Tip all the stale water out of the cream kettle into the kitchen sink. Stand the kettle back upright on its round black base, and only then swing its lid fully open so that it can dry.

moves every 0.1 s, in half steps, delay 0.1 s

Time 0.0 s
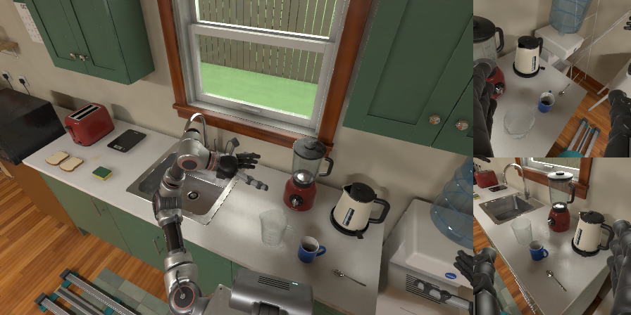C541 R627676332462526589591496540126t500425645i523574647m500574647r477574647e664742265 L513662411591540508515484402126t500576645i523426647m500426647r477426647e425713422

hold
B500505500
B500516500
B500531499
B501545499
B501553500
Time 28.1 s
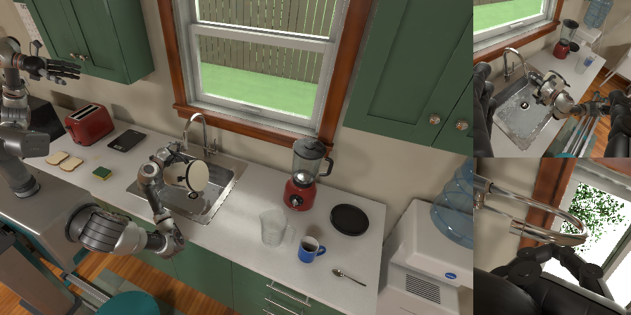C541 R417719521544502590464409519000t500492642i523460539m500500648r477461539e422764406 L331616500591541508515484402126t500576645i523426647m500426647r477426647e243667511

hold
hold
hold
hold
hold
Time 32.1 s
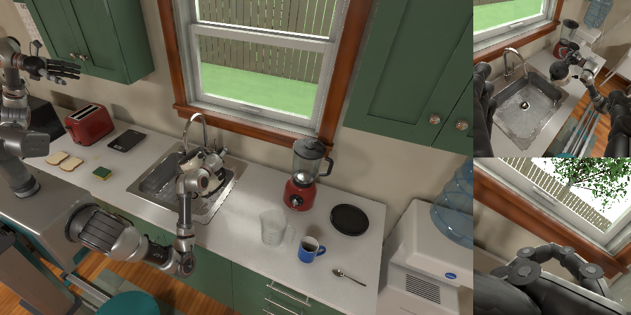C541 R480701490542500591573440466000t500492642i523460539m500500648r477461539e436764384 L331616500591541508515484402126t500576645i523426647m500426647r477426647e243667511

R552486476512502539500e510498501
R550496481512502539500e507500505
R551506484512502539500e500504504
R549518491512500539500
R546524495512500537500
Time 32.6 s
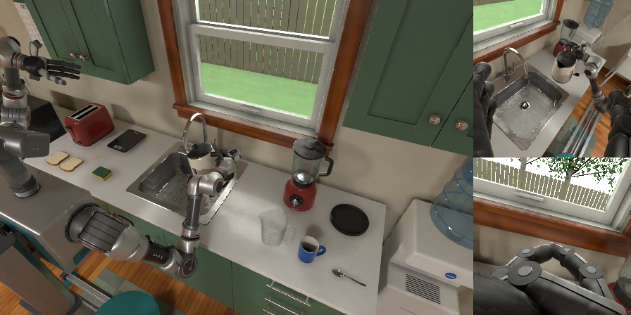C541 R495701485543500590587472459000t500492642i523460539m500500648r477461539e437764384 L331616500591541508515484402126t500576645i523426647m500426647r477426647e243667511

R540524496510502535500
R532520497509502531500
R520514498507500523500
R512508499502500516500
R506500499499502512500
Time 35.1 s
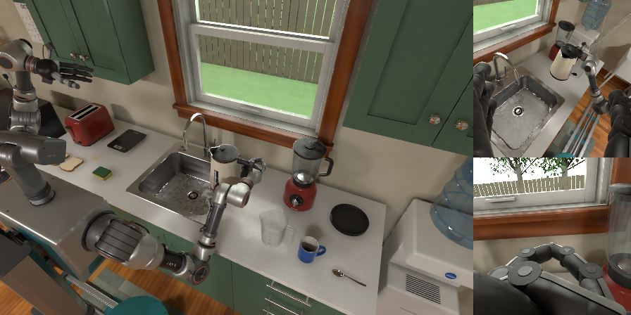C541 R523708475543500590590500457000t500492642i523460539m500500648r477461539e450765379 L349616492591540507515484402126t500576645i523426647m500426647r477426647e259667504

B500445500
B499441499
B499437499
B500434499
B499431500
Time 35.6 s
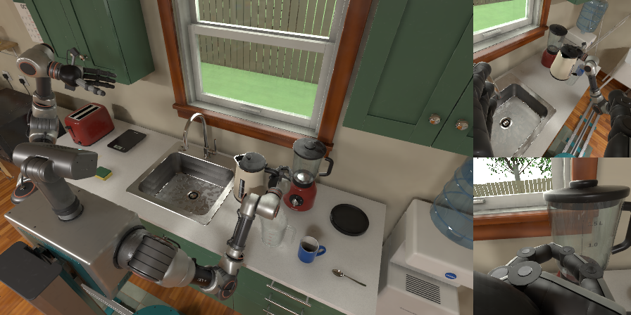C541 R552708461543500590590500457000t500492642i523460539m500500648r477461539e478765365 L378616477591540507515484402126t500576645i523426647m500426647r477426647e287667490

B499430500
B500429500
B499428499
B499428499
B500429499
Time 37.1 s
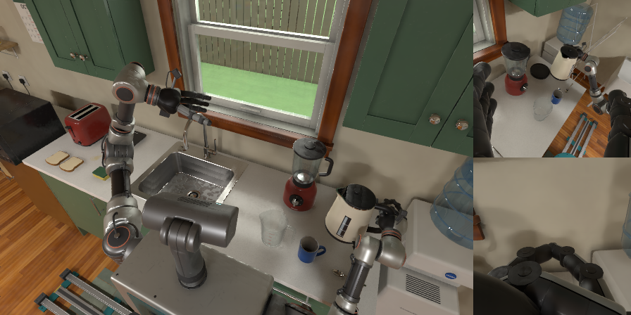C541 R645708414543500590590500457000t500492642i523460539m500500648r477461539e572765319 L472616432591541507514484402126t500576645i523426647m500426647r477426647e382667445

B500476500
B500483500
B500490500
hold
hold
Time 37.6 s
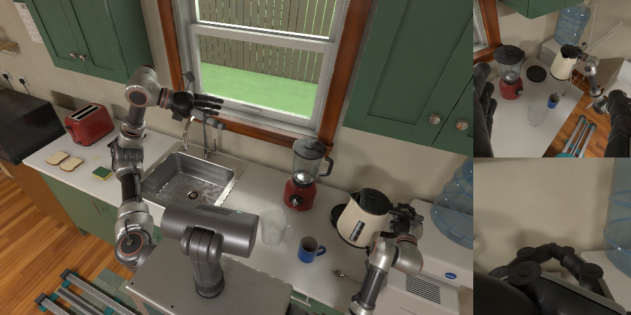C541 R654708410543500590590500457000t500492642i523460539m500500648r477461539e582765313 L481616427591541507514484402126t500576645i523426647m500426647r477426647e392667439

hold
hold
hold
R502498500
R503494510
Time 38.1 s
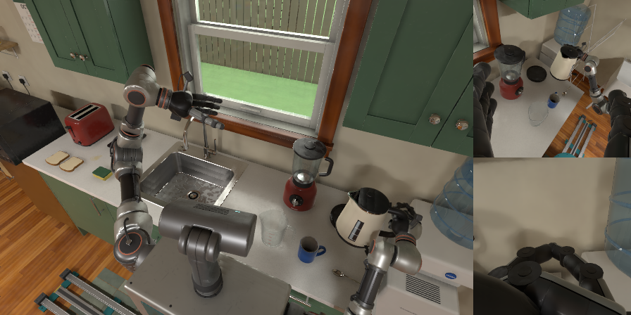C541 R654708410543500590590500457000t500492642i523460539m500500648r477461539e582765314 L480616427591541507514484402126t500576645i523426647m500426647r477426647e392667439

R503492524
R509490545497500506500
R517492565
R522496576497502506500
R525506580
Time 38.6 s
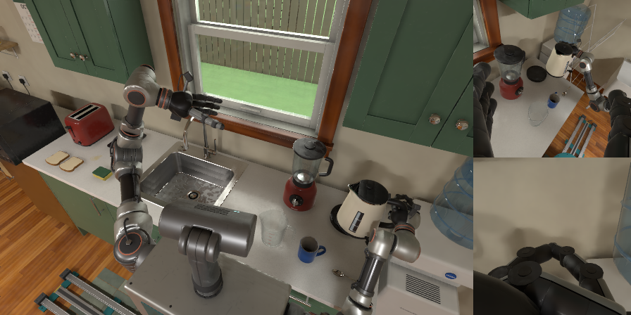C541 R657707422543500590590499457000t500492642i523460539m500500648r477461539e585761321 L480616427591541507514484402126t500576645i523426647m500426647r477426647e392667439

R526520578497502506500
R526534572
R525546566497500508500
R527552560
R524556554
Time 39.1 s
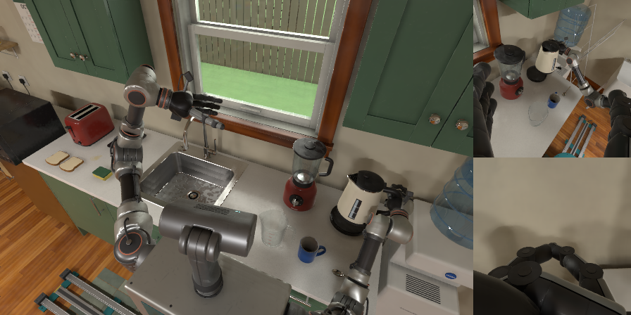C541 R665717442544501590590498456000t500492642i523460539m500500648r477461539e586754335 L480616428591541507514484402126t500576645i523426647m500426647r477426647e392667439

R521558548
R516556538
R511556529
R508552521
R506548515
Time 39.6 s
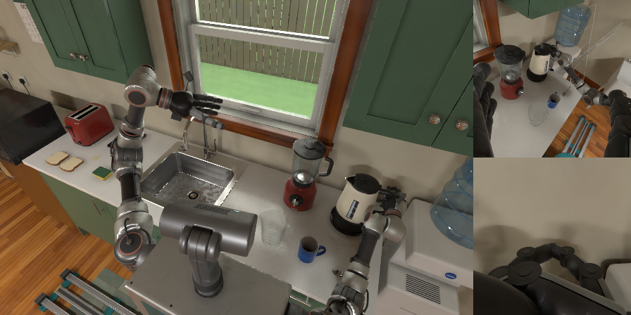C541 R671733453544501590590498456000t500492642i523460539m500500648r477461539e587750340 L480616428591541507514484402126t500576645i523426647m500426647r477426647e392667439

R503540508
R500532502
R500526500
R500522498
R500518498
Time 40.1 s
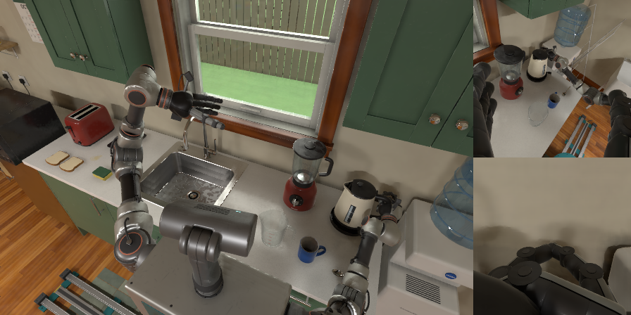C541 R671744455544501590590498456000t500492642i523460539m500500648r477461539e588750340 L480616428591541507514484402126t500576645i523426647m500426647r477426647e392667439

R500514498
R500510500
R498508500
R500502500
R500500498
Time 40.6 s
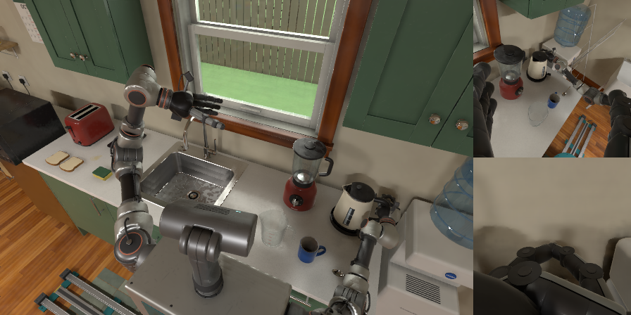C541 R671748455544501590590498456000t500492642i523460539m500500648r477461539e588750339 L480616428591541507514484402126t500576645i523426647m500426647r477426647e392667439

R498500498
hold
R500500500
hold
R500502500500500498500t500509497i500527483r500530481
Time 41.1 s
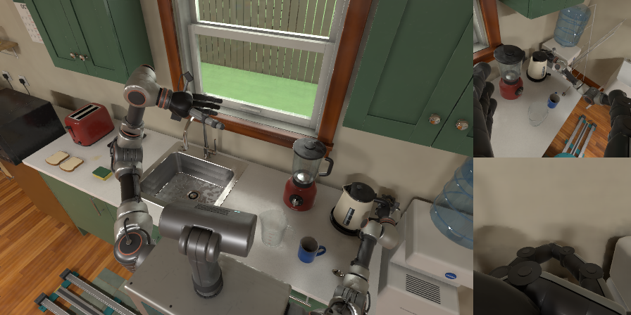C541 R671748455544502590590498456000t500492642i523460539m500500648r477461539e589750339 L480616427591541507514484402126t500576645i523426647m500426647r477426647e392667439

Rt500499502i500510497m500470389r500513491
Rt500477509i500496538m500449428r500496527
Rt500455508i500517583m500470474r500508574
R500504502500500502500t500449503i500571605m500521506r500556604
Rt500468497i500613575m500605526r500610584
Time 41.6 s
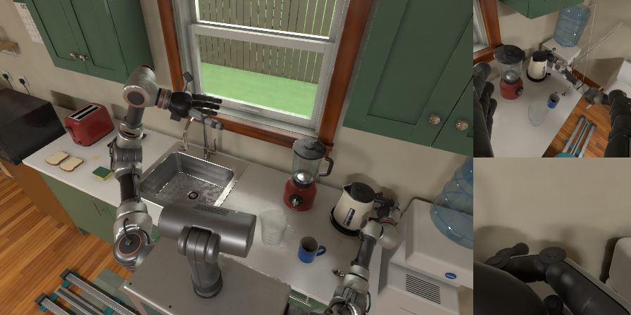C541 R671748455544501590590497456000t500456651i523457595m500467621r477454585e589750339 L480616427591540507514484402126t500576645i523426647m500426647r477426647e392667439

R500502500t500477495r500603542
Rt500483494i500558500m500560500r500566505
Rt500486494m500521495r500527496
Rt500493496i500510495m500508496r500513494
R500498498t500500499i500499497m500500497r500502496
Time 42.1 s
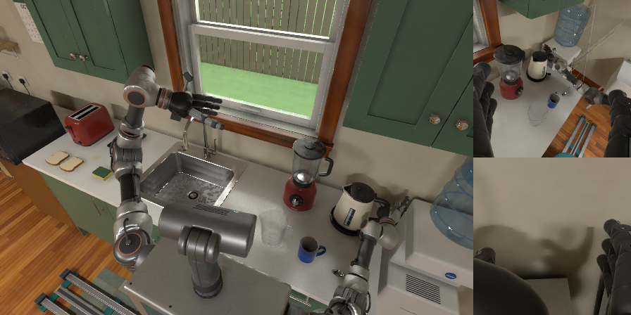C541 R671749455544501590590498456126t500422644i523567650m500567649r477564650e589750339 L480616427591540507514484402126t500576645i523426647m500426647r477426647e392667439

R497498494t500503501i500494498m500493498r500496497
R495496488i500491499m500491499r500491499
R492494481i500490499m500490499r500490499
R491492477i500490500m500489500r500489500
R489492475i500489500m500489500r500488500
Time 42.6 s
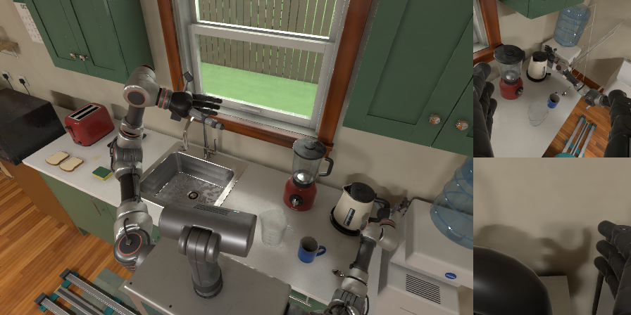C541 R670748452544502590590498456115t500424645i523556647m500557647r477556647e587752337 L480616427591540507514484402126t500576645i523426647m500426647r477426647e392667439

R489492471i500489500m500488500r500488500
R487494469i500489500m500488500r500488500
R484494467t500501500i500495500m500495500r500501500
R482494466t500508502i500499500r500498500
R480494462t500518504i500495500m500495500r500494500e488524463
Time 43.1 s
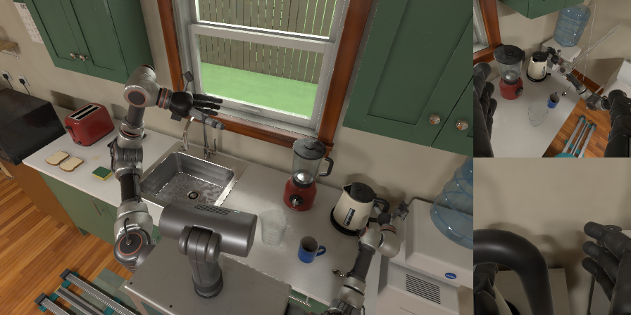C541 R666746443544502590590498456098t500427646i523543647m500542647r477544647e583758331 L480616427591541507514484402126t500576645i523426647m500426647r477426647e392667439

R477496458t500528504i500488499m500488499r500485499e487526457
R473498451t500529500i500485498m500485498r500484498e481528454
R472496447500500500500t500523497i500486498m500487498r500486498e475526452
R472484449496502502500t500493496i500500501m500500501r500501501
R471466453490504505500t500491496
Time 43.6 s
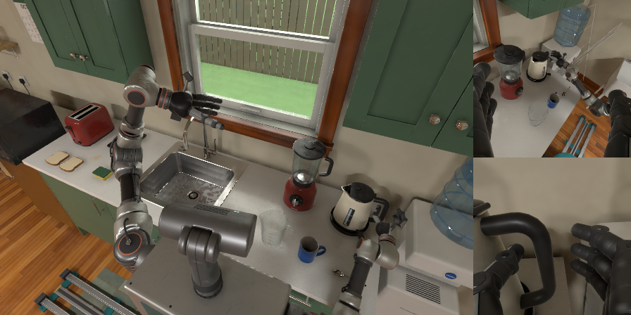C541 R659745430544502590590498456051t500459648i523528645m500528645r477527645e578765320 L480616427591540507514484402126t500576645i523426647m500426647r477426647e392667439

R469444459481506510500t500496497
R471424469475510513500t500508498i500502500
R468418479471512515500t500512500
R463422492470512517500t500512500e521468566
R455434513469512515500t500507499i500496499m500496499r500496499
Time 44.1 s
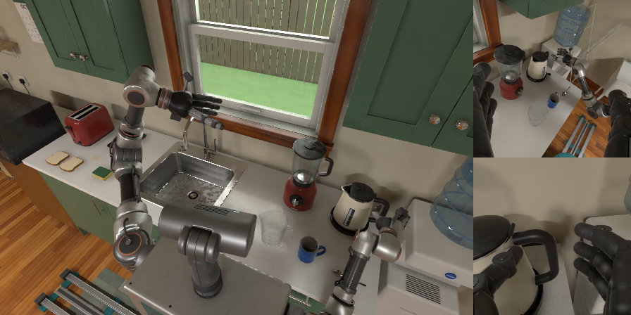C541 R650728421550525583586498449056t500459645i523533647m500532647r477533647e573766325 L480616427591540507514484402126t500576645i523426647m500426647r477426647e392667439

R447450532469512515500t500501500i500499500m500501500r500501500
R439458547468512518500t500502500m500501500r500500499
R432464556468512518500t500502500i500502500r500502500
R430464560467512516500
R432466558469512515500i500501500
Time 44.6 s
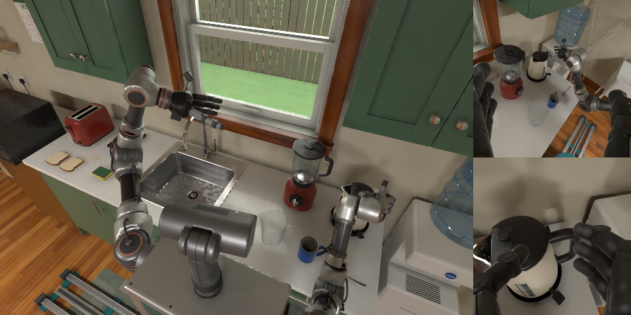C541 R635716431552554566580495440051t500464645i523532646m500532647r477532646e574753348 L480616427591541507514484402126t500576645i523426647m500426647r477426647e392667439

R437468553471512515500e486422578
R445472546473510515500
R461480532481506510500
R474488521488504505500
R487494509494502503500
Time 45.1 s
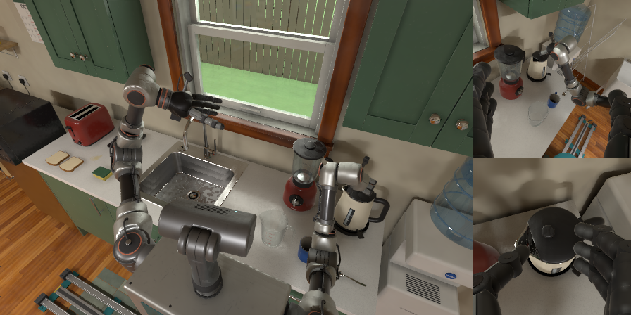C541 R620710443550573547575490435050t500465645i523533646m500532647r477533646e570734368 L480616427591540507514484402126t500576645i523426647m500426647r477426647e392667439

hold
hold
Rm500501500
Rt500494502i500506502m500506502r500511502
Rt500481504i500519503m500520503r500529502
